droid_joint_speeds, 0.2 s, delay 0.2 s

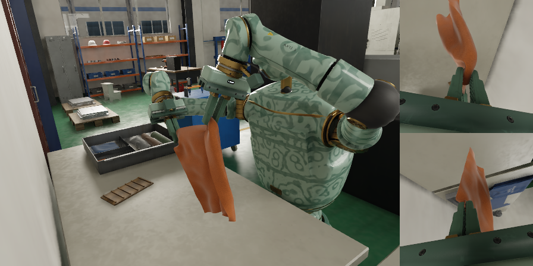R joints 107 32 -63 91 -97 91 131, 551 -32 307, 7 71 -71, -99 10 0, 2. L joints 136 33 -79 90 149 -118 4, 527 117 390, 31 -25 -92, 93 -12 34, 13. Torso joints 211. Base. Camera 867 639 570, -48 -82 -32, -85 53 -7

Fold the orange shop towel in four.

[0.46, -0.19, -0.33, -0.33, -0.10, 0.55, -0.32, 1.00, -0.26, 0.15, 0.15, 0.15, -0.11, 0.29, -0.11, 0.96, 0.000, 0.000, 0.000, 0.00]
